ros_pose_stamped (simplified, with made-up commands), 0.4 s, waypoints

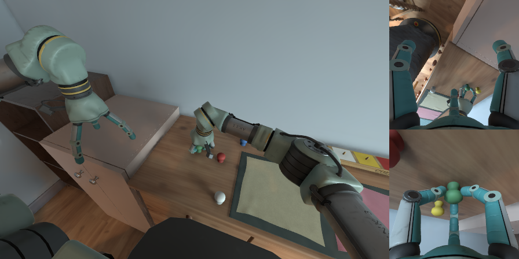R 553 178 906, 28 21 -94, -15 97 17, 31, tips 0 -24 145, 19 11 144, -20 12 144. L 319 403 1090, 0 0 -100, 50 87 0, 142, tips 0 82 147, 71 -41 147, -71 -41 147. Base. Head 20 40. Camera 105 33 1407, 72 26 -65, 34 -94 0
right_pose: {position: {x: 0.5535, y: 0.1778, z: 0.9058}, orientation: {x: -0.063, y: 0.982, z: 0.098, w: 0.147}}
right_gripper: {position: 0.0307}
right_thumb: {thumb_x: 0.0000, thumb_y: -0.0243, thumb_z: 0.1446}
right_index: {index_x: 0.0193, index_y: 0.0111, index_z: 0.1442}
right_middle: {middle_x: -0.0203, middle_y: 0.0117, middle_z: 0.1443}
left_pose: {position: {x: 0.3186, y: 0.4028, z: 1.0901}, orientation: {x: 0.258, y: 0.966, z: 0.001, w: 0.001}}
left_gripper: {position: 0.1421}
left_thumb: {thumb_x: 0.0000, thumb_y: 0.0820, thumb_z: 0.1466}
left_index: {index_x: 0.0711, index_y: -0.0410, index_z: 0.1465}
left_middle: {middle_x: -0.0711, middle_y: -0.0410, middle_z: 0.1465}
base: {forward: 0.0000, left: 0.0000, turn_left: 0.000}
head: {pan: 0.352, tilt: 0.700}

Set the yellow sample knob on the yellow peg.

right_pose: {position: {x: 0.5526, y: 0.1771, z: 0.9194}, orientation: {x: -0.063, y: 0.982, z: 0.097, w: 0.146}}
right_gripper: {position: 0.0159}
right_thumb: {thumb_x: 0.0000, thumb_y: -0.0136, thumb_z: 0.1398}
right_index: {index_x: 0.0063, index_y: 0.0032, index_z: 0.1373}
right_middle: {middle_x: -0.0065, middle_y: 0.0037, middle_z: 0.1374}
left_pose: {position: {x: 0.3305, y: 0.3947, z: 1.0875}, orientation: {x: 0.234, y: 0.972, z: -0.001, w: 0.010}}
left_gripper: {position: 0.1302}
left_thumb: {thumb_x: 0.0000, thumb_y: 0.0765, thumb_z: 0.1486}
left_index: {index_x: 0.0636, index_y: -0.0370, index_z: 0.1495}
left_middle: {middle_x: -0.0636, middle_y: -0.0370, middle_z: 0.1495}
base: {forward: -0.0001, left: 0.0000, turn_left: 0.000}
